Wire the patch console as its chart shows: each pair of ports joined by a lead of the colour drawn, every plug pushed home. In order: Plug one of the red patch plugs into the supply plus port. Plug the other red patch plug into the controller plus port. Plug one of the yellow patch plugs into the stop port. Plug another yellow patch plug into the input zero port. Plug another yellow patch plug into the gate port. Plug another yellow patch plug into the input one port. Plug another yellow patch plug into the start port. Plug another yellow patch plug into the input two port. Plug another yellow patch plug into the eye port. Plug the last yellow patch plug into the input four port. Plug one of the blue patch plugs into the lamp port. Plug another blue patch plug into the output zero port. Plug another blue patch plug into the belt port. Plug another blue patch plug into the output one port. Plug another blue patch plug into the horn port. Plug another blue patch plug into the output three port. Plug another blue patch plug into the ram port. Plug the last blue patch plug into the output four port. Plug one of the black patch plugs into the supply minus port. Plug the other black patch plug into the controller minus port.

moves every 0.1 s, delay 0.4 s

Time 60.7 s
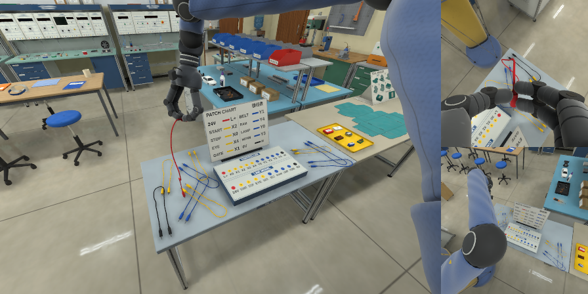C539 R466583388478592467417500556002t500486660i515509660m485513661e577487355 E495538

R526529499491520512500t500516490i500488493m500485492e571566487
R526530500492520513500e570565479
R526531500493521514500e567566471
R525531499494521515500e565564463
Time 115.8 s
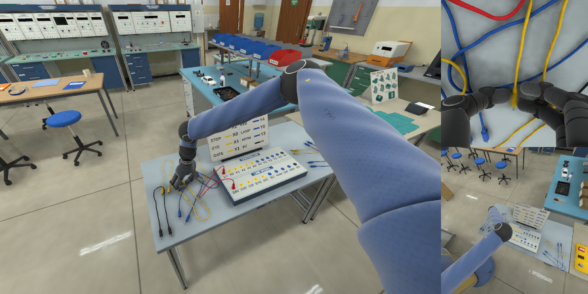C539 R451688405480598505431490428012t500483659i515519659m485515660e556544375 E495538

Rt500512492i500489496m500489493
Rt500514491i500489495m500487492
Ri500492497m500486492
Rm500485492
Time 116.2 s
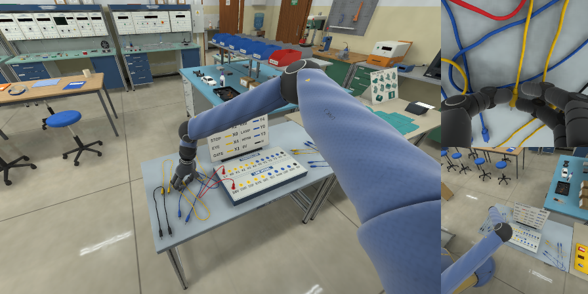C539 R451688405480598505431490428008t500485660i515520659m485512662e556544375 E495538

hold
Rt500514491i500493497
hold
hold
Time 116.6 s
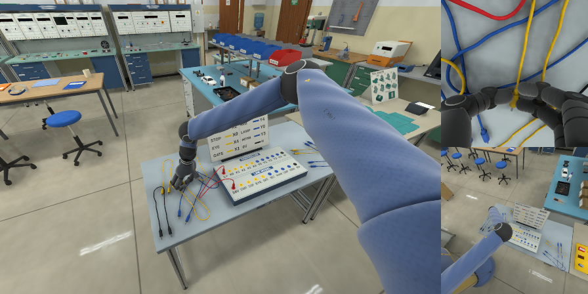C539 R451688405480598505431490428004t500486658i515514657m485513661e556544375 E495538

hold
hold
R499497499
R499493499
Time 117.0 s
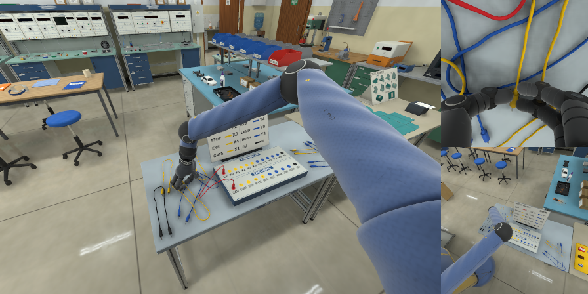C539 R451688405481598505431490428004t500487659i515513657m485513661e556544375 E495538

R498485498
R498476497499502500500
R497466495498506498500
R495459492496510495500e489477497
R492457488492515494500e482476496
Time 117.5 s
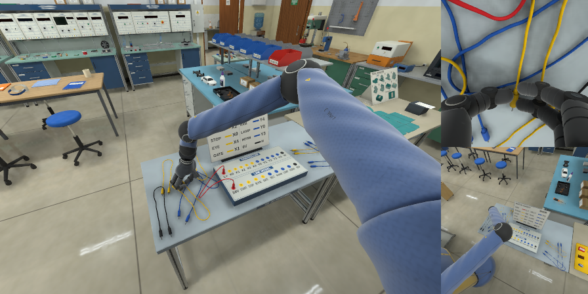C539 R451688405481598505431490428004t500487659i515513658m485513661e556544375 E495538

R492458485489520493500
R496460480487524492500
R501462476485525492500
R509466471484526494500
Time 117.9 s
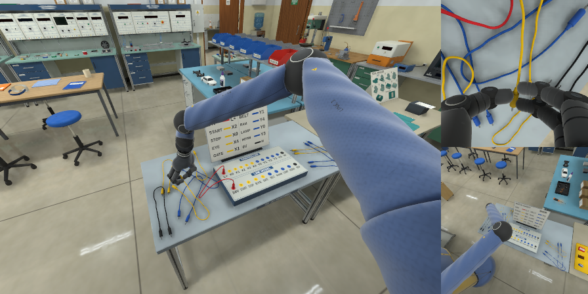C539 R450674403484599503425490435004t500487659i515513658m485513661e556535374 E495538

R515468468484526496500e523503501
R518471467484525498500e534507501
R519472467483526499500e542513500
R519475469482526501500e551521499
